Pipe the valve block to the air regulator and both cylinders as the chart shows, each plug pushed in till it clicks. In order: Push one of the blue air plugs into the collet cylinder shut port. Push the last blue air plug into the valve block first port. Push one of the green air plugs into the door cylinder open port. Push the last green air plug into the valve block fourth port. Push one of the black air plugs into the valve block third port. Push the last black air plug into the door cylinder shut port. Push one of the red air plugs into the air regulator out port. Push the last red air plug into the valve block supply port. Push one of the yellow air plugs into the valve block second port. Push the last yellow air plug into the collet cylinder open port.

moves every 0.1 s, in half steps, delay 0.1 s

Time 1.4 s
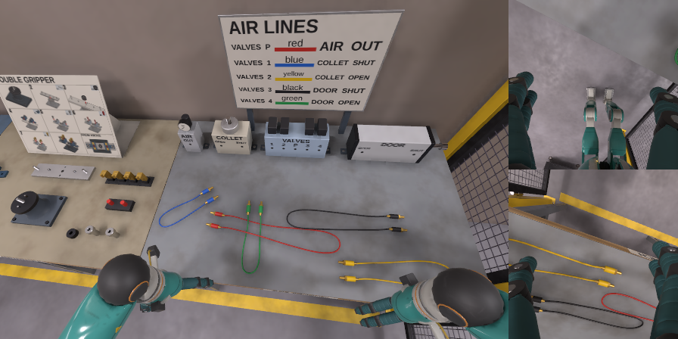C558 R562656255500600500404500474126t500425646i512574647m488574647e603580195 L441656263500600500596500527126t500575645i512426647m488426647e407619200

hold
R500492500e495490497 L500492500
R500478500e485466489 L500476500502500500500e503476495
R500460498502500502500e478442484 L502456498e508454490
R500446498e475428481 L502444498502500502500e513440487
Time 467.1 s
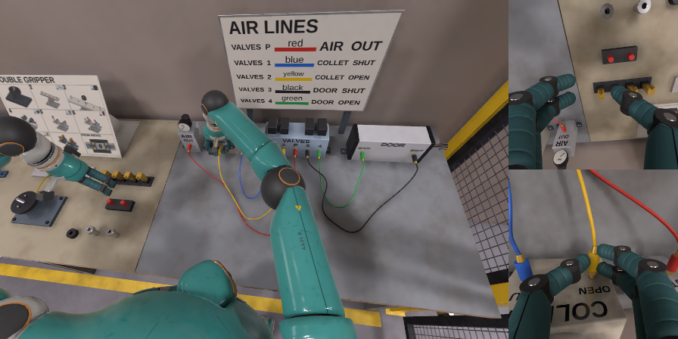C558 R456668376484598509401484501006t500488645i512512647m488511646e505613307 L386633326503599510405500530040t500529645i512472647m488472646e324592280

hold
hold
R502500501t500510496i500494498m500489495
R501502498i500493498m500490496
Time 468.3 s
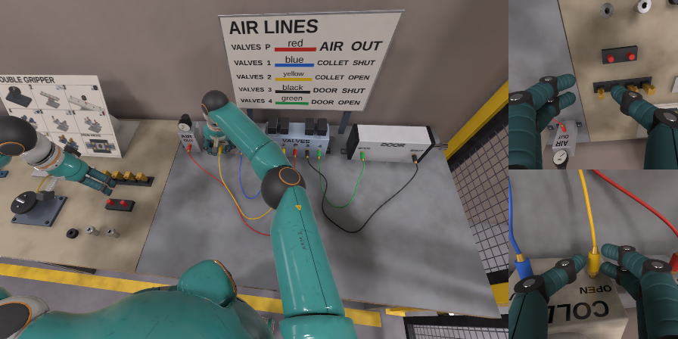C558 R456668376484598509401484501019t500482646i512518647m488517647e505613307 L386633326503599510405500530040t500529645i512472647m488472646e324592280

hold
hold
R500502500503504500500
R500504500506508499500
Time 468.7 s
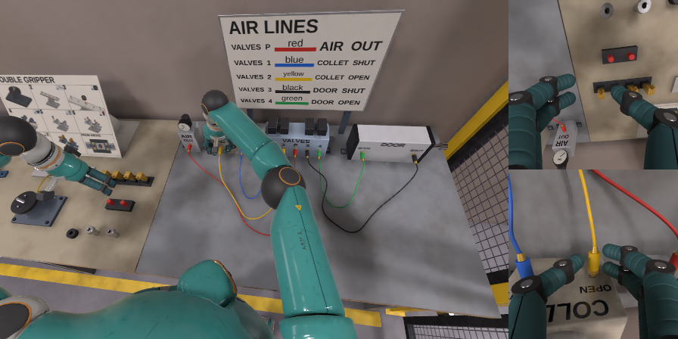C558 R456668376484598510401484502020t500481646i512518646m488518647e506614307 L386633326503599510405500530040t500529645i512472647m488472646e324592280

R498504499506508499500
R498504499507508500500
R498504499507508500500
R501504498506508499500
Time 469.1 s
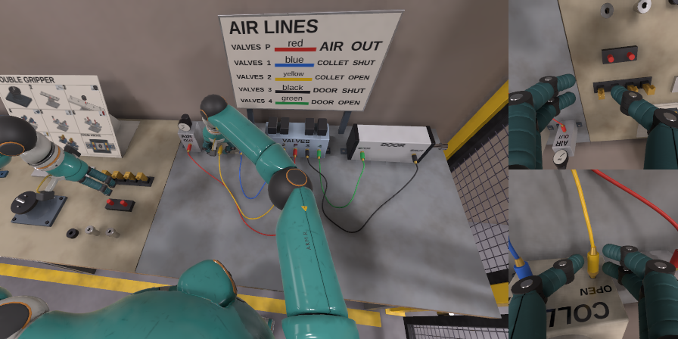C558 R456669376485598515402484507020t500481646i512519646m488518647e509615307 L386633326503599510405500530040t500529645i512472647m488472646e324592280

hold
R498502499
hold
Rt500505500i500496500m500495500
hold
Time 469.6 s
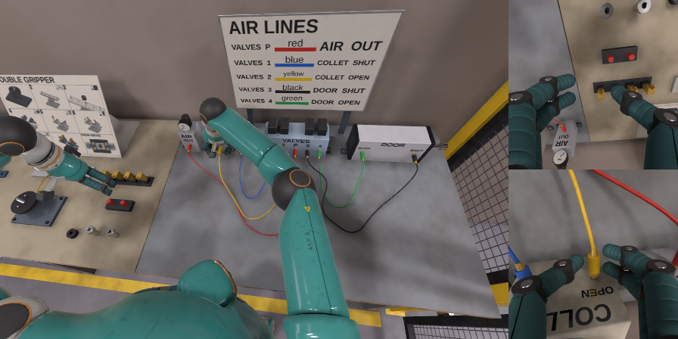C558 R456669376486597517402484509020t500481646i512518646m488518647e511616307 L386633326503599510405500530040t500529645i512472647m488472646e324592280

Rt500505500i500496500m500495500
Rt500505500i500495500m500495500
Rt500505500m500499500
Rt500500499i500496500
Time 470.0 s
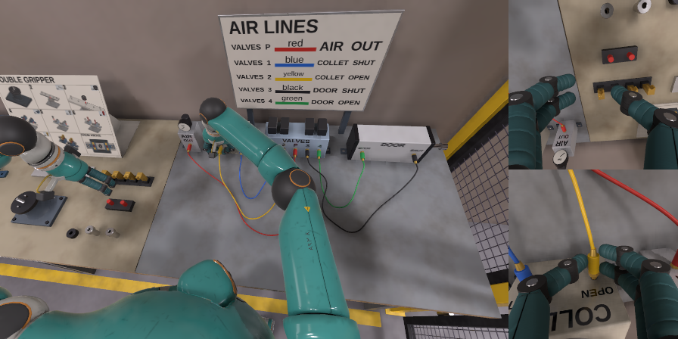C558 R456669376486597517402484509010t500486646i512513647m488514647e511616307 L386633326503599510405500530040t500529645i512472647m488472646e324592280

Rt500500499i500498500
Rt500511495i500493497m500490496
Rt500521491i500487494m500483493
hold
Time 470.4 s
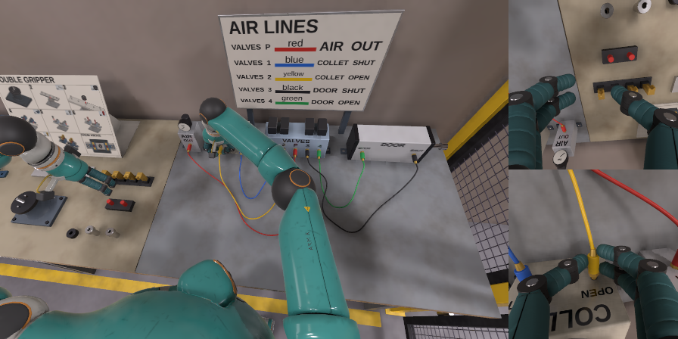C558 R456669376486597517402484509007t500488645i512511646m488513647e511616307 L386633326503599510405500530040t500529645i512472647m488472646e324592280

Rt500519491i500487494
hold
Rt500519490m500483493
Ri500486494
Rt500520490
R500500503t500521489i500485493m500482492
R501500506501500498500
R501500508t500522488i500484492m500481491
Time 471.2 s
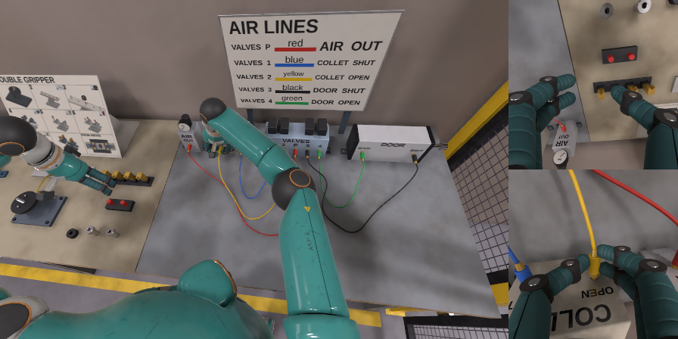C558 R456669376486598517402484509006t500489645i512511646m488513647e510616307 L386633326503599510405500530040t500529645i512472647m488472646e324592280

R502500511t500525486i500482491m500479490
R503498512
R503498515
R502500517
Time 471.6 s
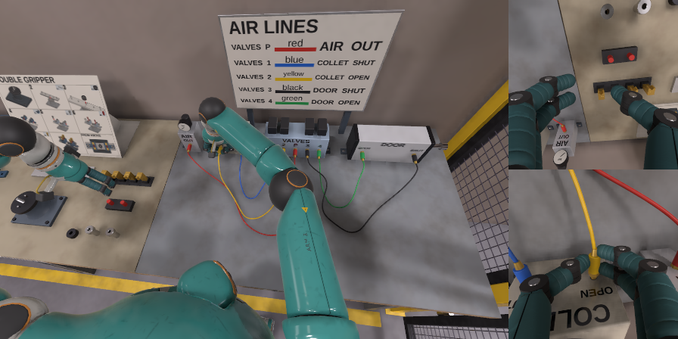C558 R456669376487598517402485509006t500489645i512511646m488512646e509616307 L386633326503599510405500530040t500529645i512472647m488472646e324592280

R504500518
R504500518
R504500521
hold
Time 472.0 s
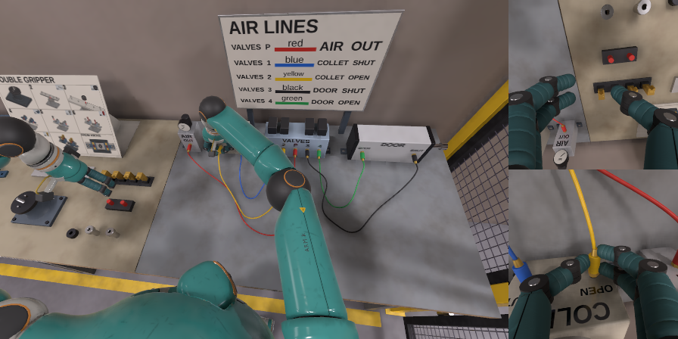C558 R456669377487598517402485509006t500489645i512511646m488512646e507615307 L386633325503599510405500530040t500529645i512472647m488472646e324592280

hold
hold
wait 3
R503502510
R502502504
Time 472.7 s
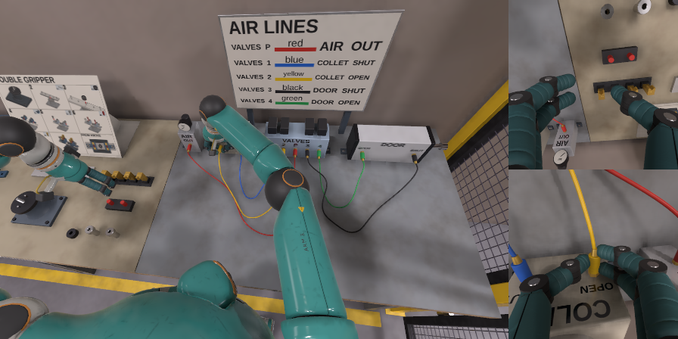C558 R456669377487598517402485509006t500489645i512511646m488512646e507615307 L386633326503599510405500530040t500529645i512472647m488472646e324592280

R501502498
R501502496
hold
R500500497
